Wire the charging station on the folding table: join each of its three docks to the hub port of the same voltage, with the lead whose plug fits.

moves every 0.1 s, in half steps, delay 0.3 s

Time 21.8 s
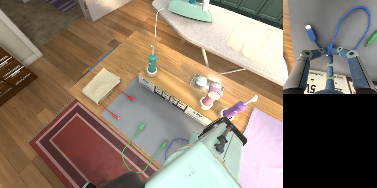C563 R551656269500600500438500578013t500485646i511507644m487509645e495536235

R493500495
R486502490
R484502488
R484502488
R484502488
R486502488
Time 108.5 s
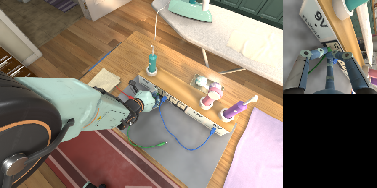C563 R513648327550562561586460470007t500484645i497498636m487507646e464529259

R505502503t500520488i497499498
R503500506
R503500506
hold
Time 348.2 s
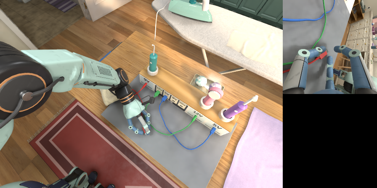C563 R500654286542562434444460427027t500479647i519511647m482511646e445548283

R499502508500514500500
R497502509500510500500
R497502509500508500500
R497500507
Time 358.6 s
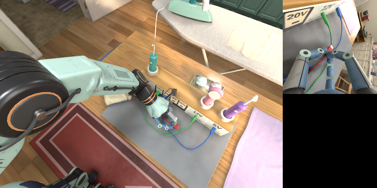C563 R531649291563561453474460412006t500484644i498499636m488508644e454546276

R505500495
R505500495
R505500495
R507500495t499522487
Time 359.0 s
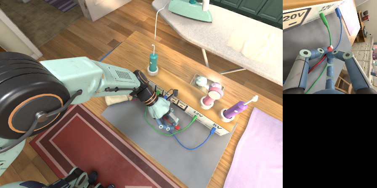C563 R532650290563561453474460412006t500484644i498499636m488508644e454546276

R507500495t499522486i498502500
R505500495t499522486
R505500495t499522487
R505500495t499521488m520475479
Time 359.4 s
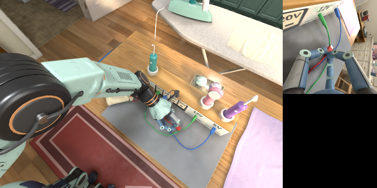C563 R534649289563561453474460412006t500484644i498499636m488508644e455546275

R508500497t499521488
R506500497t499521487
Rt499522487
Rt499522487
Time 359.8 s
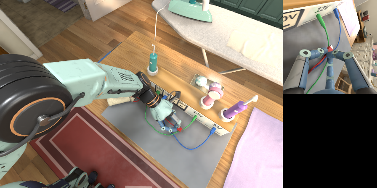C563 R535649289564561453474460412006t500485644i498500637m488508645e456547275

Rt499522487
Rt499521487
Rt499521487
Rt499522487
Rt499522487
Rt499521487i499501500
Rt499521487
Rt499521487
R498498502500492500500t499519489i499502501
R493496505500482500500t499519489i500502501m519476480
R489494510502474500500t498518490i500502502m519476481
R489492510502472500500t498518490
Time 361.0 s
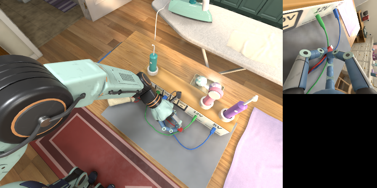C563 R535649289564561453474460412006t500484644i498500637m488508644e456546274

R489492510500472500500t498518490i500502501m518477481
R489492510500472500500t498518490m518477482
R489492510500472500500t498518490
R489492510500472500500t498518490
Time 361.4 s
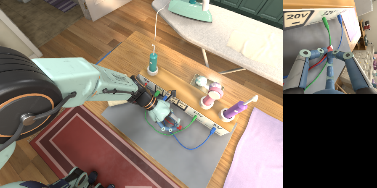C563 R533648291571561467491461409005t500484644i499500638m488508645e454539273

R489492510500474500500t498518490
R487494510500472500500t498518490
R489494510500472500500t498518490
R491496509500474502500t498518490
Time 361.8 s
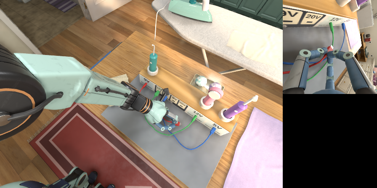C563 R531646293577561482510460409005t500484644i499501638m488508644e452533271

R491496509500474502500t498518490
R493500509500472500500t498518490
R496502511500472500500t498518490
R496502511500472500500t498518490i499501499
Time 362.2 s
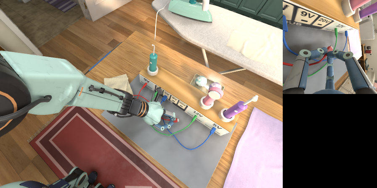C563 R529645296579562498529460413005t500484644i499501638m488508644e452529268

R496500511500472500500t498518490
R495502509500472500500t499518490i493494493m519480483
R496502511502472500500
R496504511500472500500t498518490i500500501m518477482
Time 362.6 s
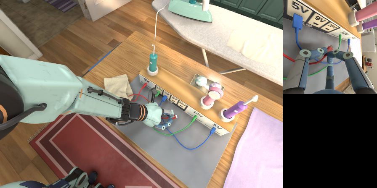C563 R527645299578562514546460421005t500484644i499501638m488508644e454527266

R495502509500472500500t498519489i502502502m520477480
R495502509500472502500t498519490m519477481
R496500511500472502500t498518490m518477482
R498500510502472500500t498517491i500501501m517478483
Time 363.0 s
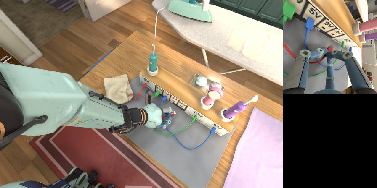C563 R526646302573561530561460432006t500484645i498499636m488508645e456526262

R500502510502472500500t499518490i493495494m519480483
R500504510502472500500
R502506510504472499500t498519489i500500501m519477481
R503508510506472499500t498519489m520477480
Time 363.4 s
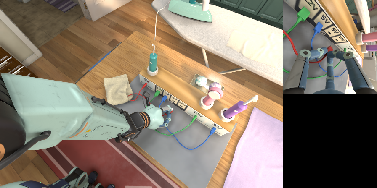C563 R525646304565561544574460446005t500484645i499500637m488508644e460526258

R507508507508474499500t498519489i502502502m519477481
R507508507508474497500t498518490i501501501m518477482
R507508509506480497500t498518490i500501500
R508506511502488500500t498518490
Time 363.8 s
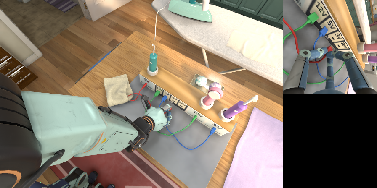C563 R525647307555559558583461461005t500484645i499499637m488508644e465529254

R508504511t498518490i499500499
Rt499518490i492495494m519480483
hold
Rt498519490i500500501m519477482
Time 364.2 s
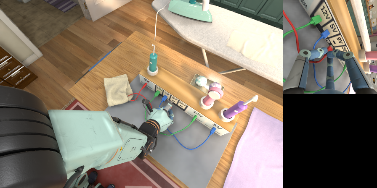C563 R527649309548557566587461470005t500484645i499500637m488508644e468532253

Rt498519489m520477480
Rt499514493i506504504m514482487
Rt499513493m513483488
Rt499514493i504503503
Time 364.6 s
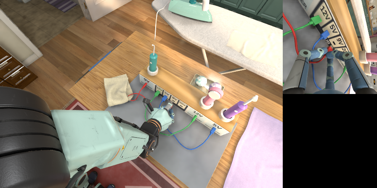C563 R527649310548557566587461470006t500484645i498499637m488508644e468533253

Rt499515492i496497497m516483487
hold
R500500502t499516491i494496495m516482486
R501498506t499516492i501501501m514480487
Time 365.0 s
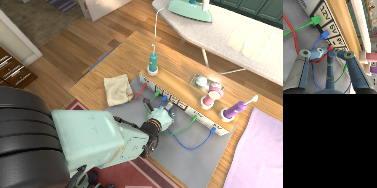C563 R527649310548557566587461470007t500484645i503502640m488508644e468533253

R503498508t499516491m514480486
R503498508t499517491
R501500508t499517491i500501500m515479485
R501500508t499519489i494497495m517480484
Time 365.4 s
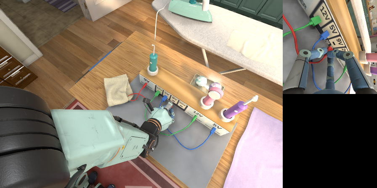C563 R527649311548557566587461470005t500484645i500500638m489508644e468533253

R503500506t499519489i493496495m518480484
Rt499518490i499500500m516478484
Rt499519489
Rt499519489
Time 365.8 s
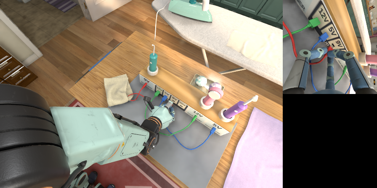C563 R528649312548557566587461470004t500484645i500500637m489508644e468533254

hold
R500498502t499519490i499500500m517477483
Rt499519489i498500499
R502498502t499519489
R502500502t499520489m517476482
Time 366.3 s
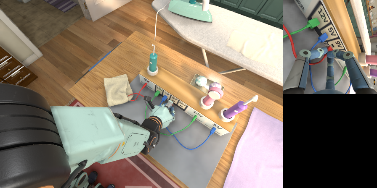C563 R528649312548557566587461470004t500484645i500500638m489508644e468533254

R502500502t499520489
R502500502t499519489m516476483
R502500502
R500500502
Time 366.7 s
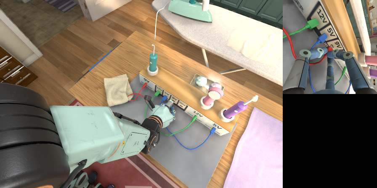C563 R529648313548557566587461470004t500484645i500500638m489508644e468533254

R500500502
R503500504
hold
Rt499518490i498500499m516477484
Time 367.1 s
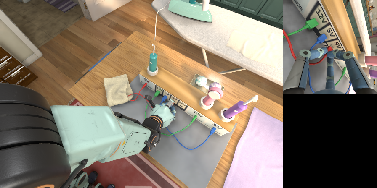C563 R529648313548557566587461470005t500484645i500500638m489508644e468533254

R503500504
hold
R505500503
R505500505
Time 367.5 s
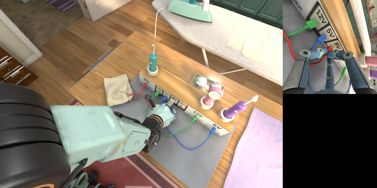C563 R529648313548557566587461470005t500484645i499499637m489508644e468533254

hold
R505500507
hold
R500500500500500500500
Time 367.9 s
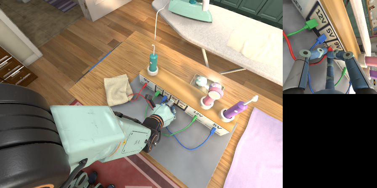C563 R529648313548557566587461470005t500484645i499499637m488507644e468533254

hold
Rt499519489i499501500
hold
hold
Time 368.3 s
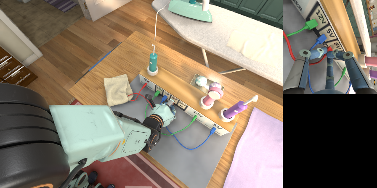C563 R529648313548558566587461470005t500484645i499499637m488507644e467533254

Rt499519489
Rt499519489
Rt499519489i500501500
R500502500t499519489
R502502500t499519490
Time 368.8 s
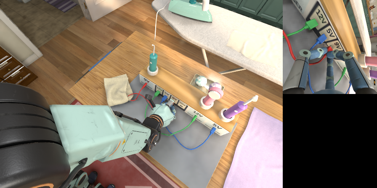C563 R529648313548557566587461470005t500484645i499499637m488507644e467533254

Ri493496494m518480484
hold
R502500502t499520489i499500500m517477483
Rt499521488i501501502m519477481
Rt499520488m518477482
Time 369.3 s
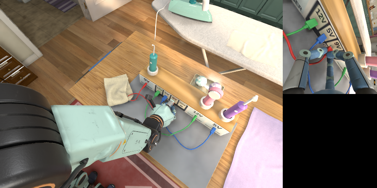C563 R529649313548557566587461470006t500484645i497498636m488507644e468533254

R503500504t499520489m517478483
Rt499519489
R503498504t499519489m516478484
R503498504t499519489m517478483
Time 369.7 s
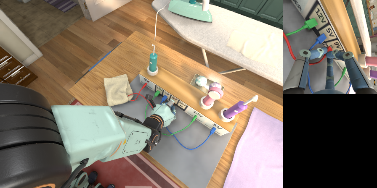C563 R530649314548558566587461470006t500484645i498499637m488507644e468534254

R503500506t499519489i499500499
Rt499519489
R503502506t499519490m516478484
R503502508t499518490
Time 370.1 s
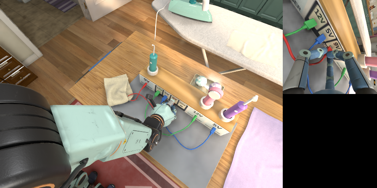C563 R530648314548558566587461470006t500484645i499499637m488507644e468534254

R503502508t499518490
R503502508t499519490
Rt499519489
R500500500t499519489
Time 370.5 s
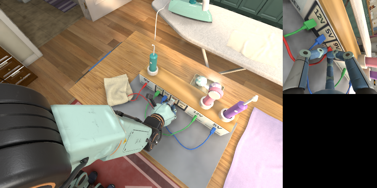C563 R530648314548558566587461470006t500484645i498499637m488507644e468534254

Rt499519489
R500502502t499519489i494496495m518480484
Rt499519489i499500500m517478484
Rt499519489
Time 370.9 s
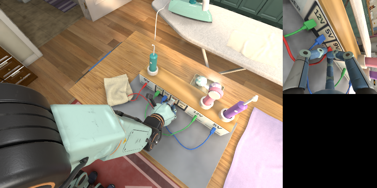C563 R530648314548558566587461470006t500484645i498499637m488507644e468534254

Rt499520489
Rt499520489
Rt499519489
Rt499519489
R503502504t499519489
Rt499520489
R503500506502500500500t499519489
Rt499519490
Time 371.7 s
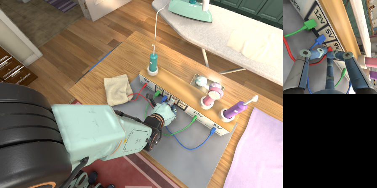C563 R530648314548558566587461470006t500484645i498499636m488507644e468534254

R505502507t499519490
R505502507t499519490
R505502507t499518490
R505502509t499519490
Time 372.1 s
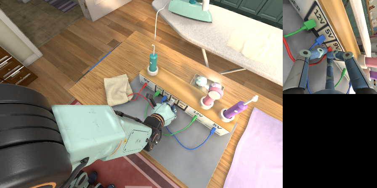C563 R530648314548557566587461470006t500484645i498499637m488507644e468534254

Rt499519490
R507500509t499519490
R505500509t499519489
R505500509t499519489
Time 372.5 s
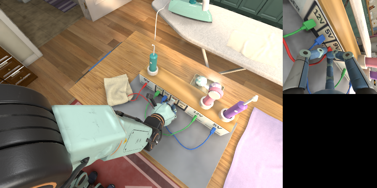C563 R530648315548557566587461470006t500484645i498499637m488507644e468534254

Rt499519489i499500499
R505502507t499518490
R507502507t499518490
R507500509t499518490
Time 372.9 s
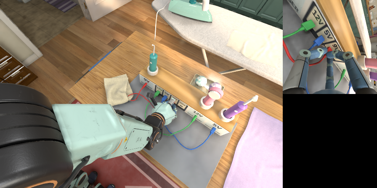C563 R531648315548557566587462470006t500484645i498499637m488507644e468534255

Rt499518490
Rt499518490i494497496m518481485
R508500511
Rt499519490i501501501m517479485
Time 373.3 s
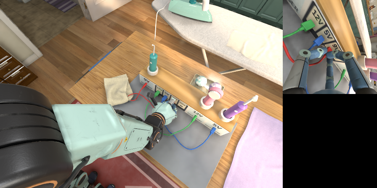C563 R531648315548557566587462470007t500483645i497498636m487507644e468534255

Rt499520489
Rt499520489
Rt499519490i495497496m519482485
hold
Rt499519490i500501501m517480485
R507502509t499520489i501501501
R505502507t499520489
R505502505t499519490
R505500503t499519490
R503500504t499519490i494497496m519482485
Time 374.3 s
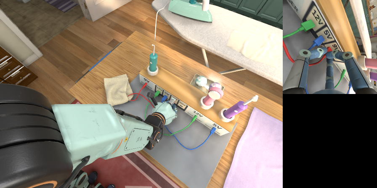C563 R531648315548557566587462470007t500483645i498498636m487507644e468534255

R502502502
Rt499520489i500501501m518480484
Rt499520489m519479483
Rt499520489
Rt499519489m518480484
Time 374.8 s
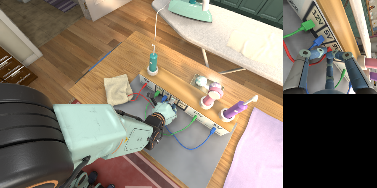C563 R531648315548557567587461470007t500483645i497498636m487507644e468534255

Rt499519490i500500499
R500500502t499519490
Rt499520489m519479483
R500500500t499520489i494497496m520481484
Rt499519489i500501501m518480484
R500500498t499520489m518479483
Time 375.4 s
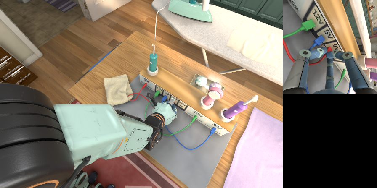C563 R531648315548557567587461470007t500483645i497498635m488507644e468534255

R498500498t498521488m519479482
R498498498t499520489m519479483
R497498496t498519489m518479484
Rt498519489
R500500500t499520489i499500500m519479483
Rt499520489
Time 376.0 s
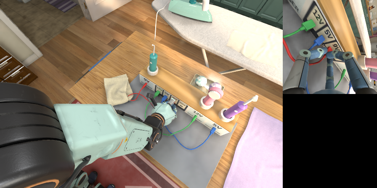C563 R531648315548557567587461470006t500484645i498499636m488507644e468534254

Rt498520489i499499499m518479483
Rt498519489
Rt498519489
Rt498519489
Rt499511495m512489492
Rt500501500i499500500m501499500
R500498498t500498500i502501500m498501500
R497500496
R495500495
R493498491
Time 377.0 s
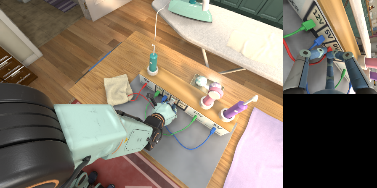C563 R531648315548557567587461470008t500483645i497499636m487509645e468534254

R487490484m501499500
R480478475t500501500i503502502m500499500
R480474475t500500501i511506506m498500501
R488486488t500499501i514508508m497501501
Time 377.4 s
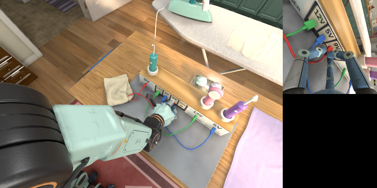C563 R529648313548557567587461470008t500481645i499500636m486509645e467533254

R497496496t500498501i513507507
Ri509505505m498501501
Rt500499501m499501501
R491492497t500497501i505503502m497502501
